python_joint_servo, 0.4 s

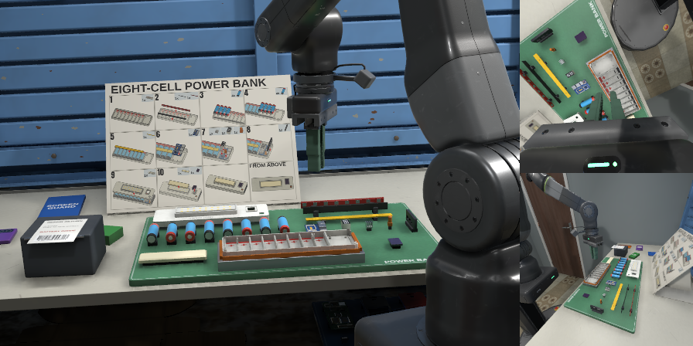R joints -15 28 95 1 57 -38, 490 51 174, -1 1 -100, -79 61 1, 14. Torso joints 474. Camera -613 470 476, 93 -27 -26, -29 -96 -4
arm.servo_j([-0.263, 0.486, 1.665, 0.012, 0.997, -0.662])
arm.gripper.move(0.014)
torso.move(0.474)

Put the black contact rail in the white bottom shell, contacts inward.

arm.servo_j([-0.119, 0.680, 1.478, 0.003, 0.984, -0.990])
